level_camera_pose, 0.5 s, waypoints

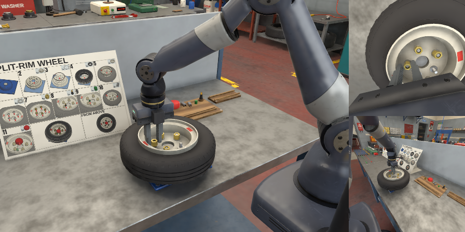R -54 485 738, 0 100 0, 90 0 45, 23. Base. Camera 573, 1 48 88, 100 -2 0
R486621435500600500590500545023 B500500500

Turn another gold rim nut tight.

R486621434500600500491500600023
